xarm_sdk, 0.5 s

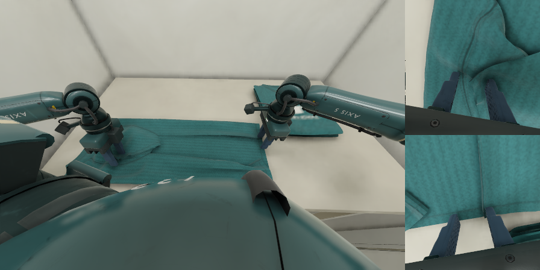R 448 -83 31, 0 0 -100, 95 31 0, 40. L 211 371 31, -20 -6 -98, 93 30 -21, 40. Base. Head 20 52. Camera 100 26 433, 58 21 -79, 34 -94 0
right.set_servo_cartesian([448.5, -83.0, 30.7, 179.9, 0.0, 108.3])
right.set_gripper_position(308)
left.set_servo_cartesian([211.0, 371.2, 30.6, -167.9, 0.0, 108.0])
left.set_gripper_position(309)
base.move(0.0, 0.0, 0.0)
head.move(20.0, 52.0)

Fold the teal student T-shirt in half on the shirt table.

right.set_servo_cartesian([420.8, -92.4, 31.6, 180.0, 0.0, 107.3])
left.set_servo_cartesian([181.0, 361.3, 36.8, -160.4, 0.3, 108.0])
head.move(19.9, 51.9)
